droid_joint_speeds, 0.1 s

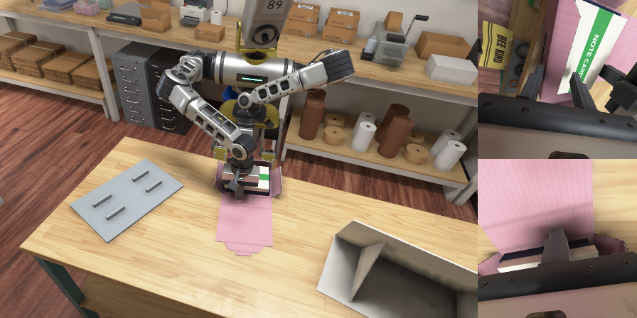R joints 104 5 -115 73 -70 72 60, 488 9 15, 1 1 -100, 5 -100 0, 0. L joints 125 7 -117 124 -96 64 28, 355 4 56, 42 2 -91, 91 4 42, 44. Torso joints 348. Base. Camera 1106 27 750, -73 -4 -68, -11 99 7

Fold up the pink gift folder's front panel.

[0.00, 0.00, 0.00, 0.00, 0.00, 0.00, 0.00, 1.00, 0.16, 0.09, 0.29, 0.24, 0.30, 0.11, 0.08, 0.61, 0.000, 0.000, 0.000, 0.00]
